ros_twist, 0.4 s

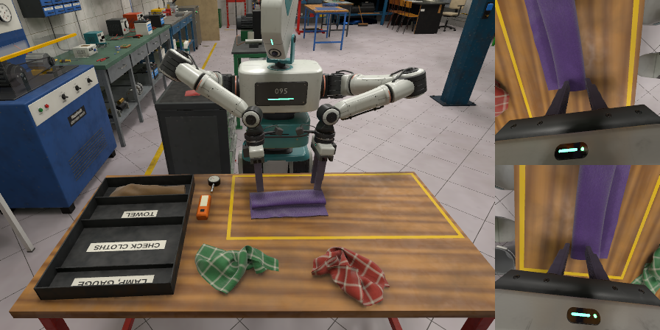R 398 -88 882, 11 9 -99, 99 4 11, 39. L 392 116 882, 12 -8 -99, -99 -4 -12, 40. Base. Camera 1299 -106 1535, -85 -2 -53, -1 100 -2

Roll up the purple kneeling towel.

right_twist: {linear: {x: -0.014, y: 0.001, z: 0.002}, angular: {x: 0.01, y: -0.15, z: 0.00}}
right_gripper: {position: 0.039}
left_twist: {linear: {x: -0.013, y: 0.000, z: -0.001}, angular: {x: 0.02, y: -0.16, z: -0.02}}
left_gripper: {position: 0.040}
cmd_vel: {linear: {x: 0.000, y: 0.000}, angular: {z: 0.000}}
